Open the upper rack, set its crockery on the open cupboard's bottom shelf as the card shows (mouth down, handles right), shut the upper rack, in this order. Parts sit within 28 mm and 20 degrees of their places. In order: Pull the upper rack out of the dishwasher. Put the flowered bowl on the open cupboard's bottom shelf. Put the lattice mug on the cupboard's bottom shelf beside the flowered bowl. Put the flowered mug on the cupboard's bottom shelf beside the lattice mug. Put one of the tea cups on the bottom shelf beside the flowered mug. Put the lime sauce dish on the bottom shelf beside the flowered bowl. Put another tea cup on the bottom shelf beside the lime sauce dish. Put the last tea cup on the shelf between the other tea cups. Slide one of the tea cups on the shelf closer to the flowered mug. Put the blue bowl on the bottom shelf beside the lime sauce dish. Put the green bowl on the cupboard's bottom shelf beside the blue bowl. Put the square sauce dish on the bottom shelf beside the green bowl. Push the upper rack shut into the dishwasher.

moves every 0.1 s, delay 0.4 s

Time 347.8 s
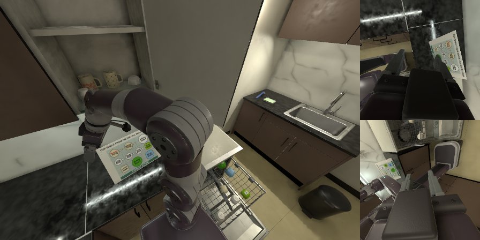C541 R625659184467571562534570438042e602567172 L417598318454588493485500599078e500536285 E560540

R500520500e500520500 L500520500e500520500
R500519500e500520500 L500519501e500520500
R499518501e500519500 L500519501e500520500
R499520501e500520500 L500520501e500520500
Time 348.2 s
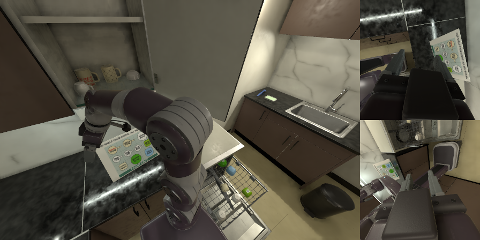C541 R625659185467571562534570438042e602567172 L417598318454588493485500599078e500536285 E560540

R500520501e500520500 L500520501e500520500
R501519500e500520500 L500519501e500520500
R500519500e500520500 L499519500e500520500
R500518500e499519500 L499519500e500520500
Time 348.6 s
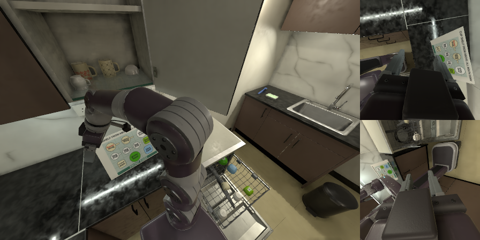C541 R625659185467571562534570438042e602567172 L417598318454588493485500599078e500536285 E560540

R500520501e500520500 L500521501e500520500
R500520501e500520500 L500521501e500520500
R499519501e500520500 L500519501e500520500
R500518500e499519500 L500518501e500520500
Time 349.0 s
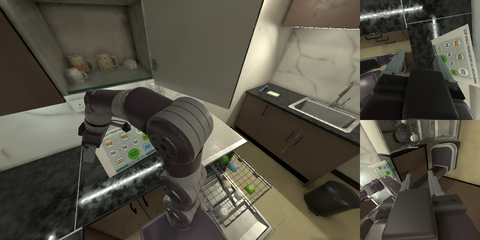C541 R625659184467571562534570438042e602567172 L417598318454588493485500599078e500536285 E560540

R500519500e500520500 L500520501e500520500
R500519501e500520500 L500519500e500520500
R500519501e500520500 L500519500e500520500
R500520500e500520500 L499520501e500520500
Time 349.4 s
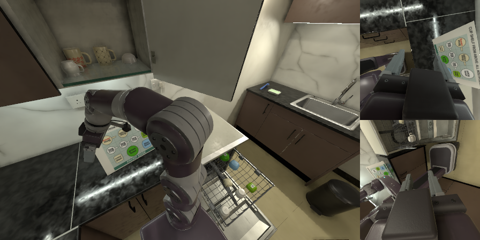C541 R625659184467571562534570438042e602567172 L417598318454588493485500599078e500536285 E560540

R499520500e500520500 L499521501e500520500
R499520501e500520500 L500520500e500520500
R500518501e500519500 L500519500e501520500
R500519500e500520500 L500519501e500520500
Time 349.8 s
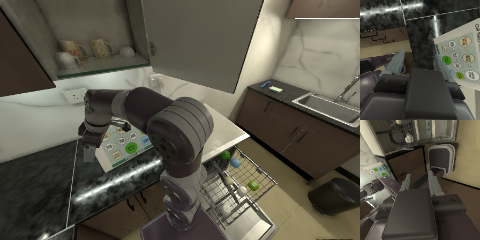C541 R625659184467571562534570438042e602567172 L417598318454588493485500599078e500536285 E560540

R500520500e500521500 L500520501e500520500
R500518500e500519500 L500519501e500519500
R500519501e500519500 L500519500e500519500
R500520501e500520500 L500520500e500520500
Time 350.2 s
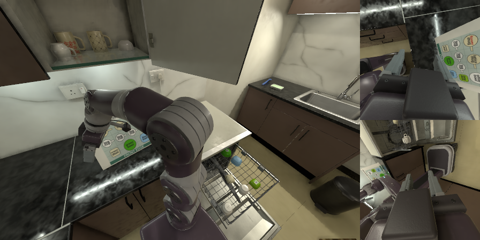C541 R625659184467571562534570438042e602567172 L417598318454588493485500599078e500536284 E560540

R500519500e500520500 L500520501e500520500
R499518500e499519500 L500519501e500520500
R500515501e498517501 L499515501e500520500
R500512501e498515501 L499512500e500518500
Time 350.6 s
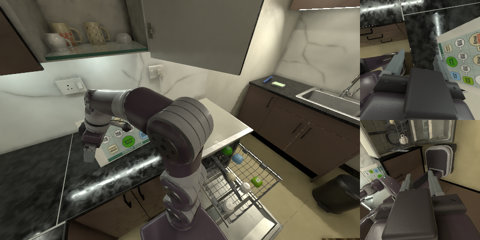C541 R625659184467571562534570438042e602567172 L417598318454588493485500599078e500536284 E560540

R500508500e499510501 L500509500e500512500
R500505500e500506500 L500505501e500506500
L500502501
hold
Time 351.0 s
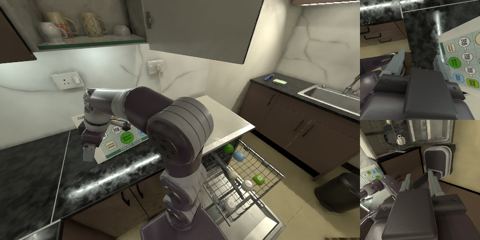C541 R625658185467571562534570438042e602567172 L417597318454588493485500599078e500536284 E560540

hold
L507504512497507502511
L516508524495515504500
L524510533493521505500
L528512539491526506500
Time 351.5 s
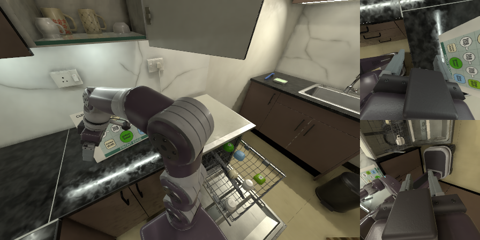C541 R625657184467571562534570438042e601567172 L417596318454588493485500599078e500537284 E560540

L530514541491528507500
L531514540492529507500
L533513539492529507500
L534512538492529507500
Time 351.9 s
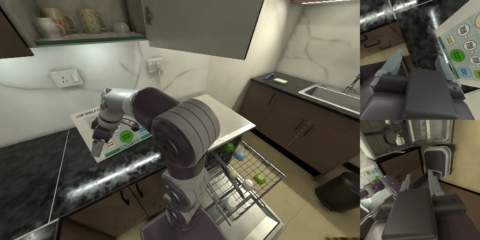C541 R625657184467571562534570438042e602567172 L423599327448585496505507600089e502537283 E560540

L535513537493530507500
L536512536494530507500
L538512535494530508500
L540513534493530508500
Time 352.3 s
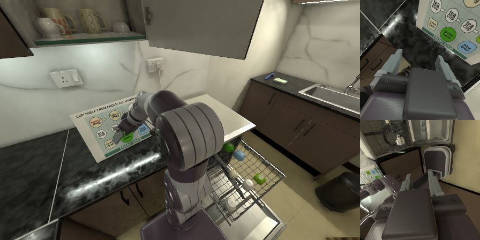C541 R625657184467571562534570438042e601567172 L437604345439579509544524587089e503537282 E560540

L541513532494529508500
L542512530494529508500
L545512528494530508500
L547512527494531508500
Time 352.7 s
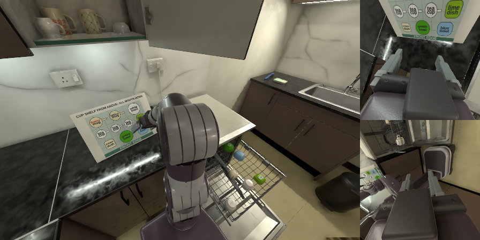C541 R625657184467571562534570438042e601567172 L454610360437573529572540557089e502538283 E560540

L548513524495530508500
L549513522495530509500
L550513520495530509500
L552513518496530509500
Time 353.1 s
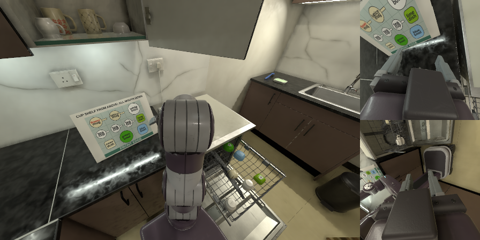C541 R625657184467571562534570438042e601567172 L473615373445568548582554517089e502538288 E560540

L554514515496530509500
L554514512496530509500
L555515510496530510500
L555515507497529510500
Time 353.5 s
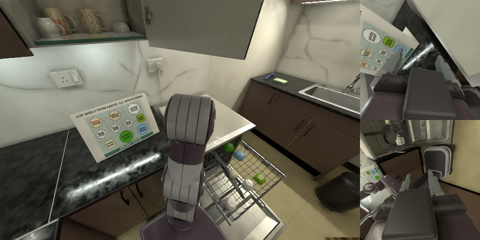C541 R625657184467571562534570438042e601567172 L495620383460566564572566477089e505539294 E560540

L556516505498530509500
L556517502498530510500
L556517499498530510500
L556517497499530510500
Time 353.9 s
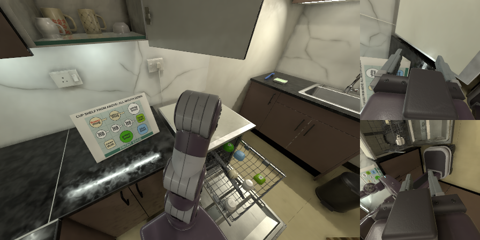C541 R625657184467571562534570438042e601567172 L519627389481566573543573446089e510541301 E560540

L555518495499530510500
L555519493499530510500
L555520490500530510500
L553520489501530510500
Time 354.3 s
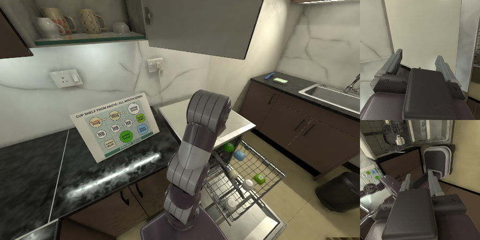C541 R625657184467571562534570438042e601567172 L544634389503567574503574433089e518545307 E560540

L552520487502530510500
L551521485502530509500
L550522484503530509500
L547523483504529510500
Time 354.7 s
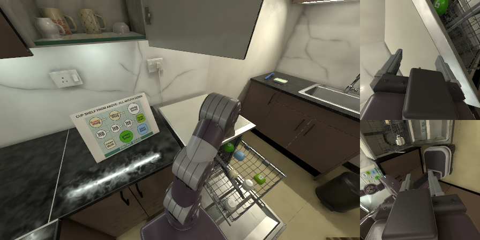C541 R625657184467571562534570438042e601567172 L569643386523570568461571441089e527550313 E560540

L547525482504529510500
L546526480505529510500
L545527480506529510500
L543527480507529510500
